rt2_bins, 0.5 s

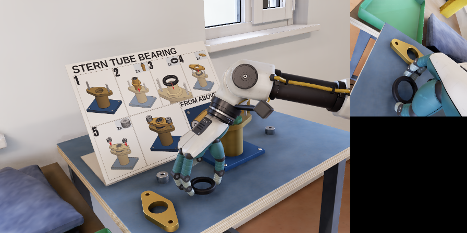R 428 -199 27, 1 0 -100, 82 57 1, 49, tips 15 14 124, 24 78 125, 7 78 125, -10 42 56, -22 41 51. Base. Camera 340 350 383, 22 -91 -34, -98 -20 -9

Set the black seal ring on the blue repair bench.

0 129 128 119 128 128 128 162 128 128 128 128 128 128 128 128 128 128 128 128 128 128 128 128 128 128
